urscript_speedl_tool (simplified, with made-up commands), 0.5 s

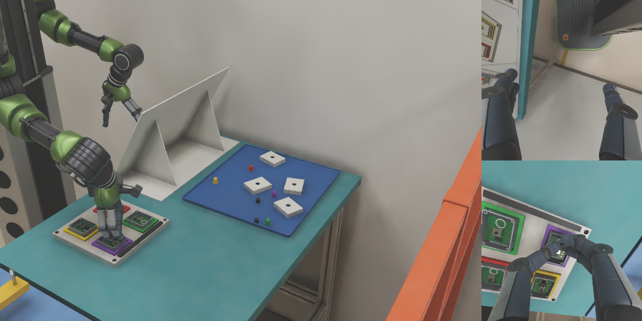R -296 780 986, 9 99 -12, -10 -11 -99, 3, tips 0 -10 145, 12 7 145, -12 12 146. L -378 750 1516, 12 99 -4, -93 12 35, 126, tips 0 75 145, 12 -74 147, -12 -74 147. Base. Camera 1695, 0 50 86, 100 -1 0

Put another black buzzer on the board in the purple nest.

right: speedl(in_tool([0.000, -0.007, 0.008, -0.05, -0.04, -0.05]), a=5)
right: rq_move(255)
right: set_thumb([0.000, 0.000, 0.000])
right: set_index([0.000, 0.000, 0.000])
right: set_middle([0.000, 0.000, 0.000])
left: speedl(in_tool([0.000, 0.000, 0.000, 0.00, 0.00, 0.00]), a=5)
left: rq_move(0)
left: set_thumb([0.000, 0.000, 0.000])
left: set_index([0.000, 0.000, 0.000])
left: set_middle([0.000, 0.000, 0.000])
set_base([0.000, 0.000, 0.000])
